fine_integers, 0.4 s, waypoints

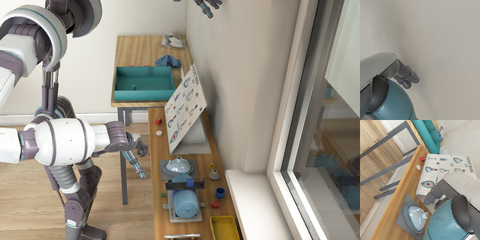R 448 -285 164, 46 12 -88, -19 98 3, 85, tips 21 -14 152, 22 129 153, 8 54 93. L 624 168 637, 82 -6 -57, -11 -99 -4, 119, tips 21 13 152, 30 -130 154, 6 -130 154. Camera 773 -1442 1131, -14 83 -54, 98 19 4
44832,-28511,16433,-2384,26458,1059,8529,2143,-1387,15182,2180,12919,15250,843,5445,9282,62376,16814,63710,27664,-1810,14539,11900,2139,1349,15195,2994,-12956,15361,578,-13007,15449

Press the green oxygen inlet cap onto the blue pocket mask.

46124,-28218,14217,-2382,26458,1057,6513,2153,-120,15329,2184,10973,15426,864,5427,9345,62381,16812,63705,27665,-1809,14538,11900,2135,1348,15195,2994,-12955,15362,578,-13005,15449
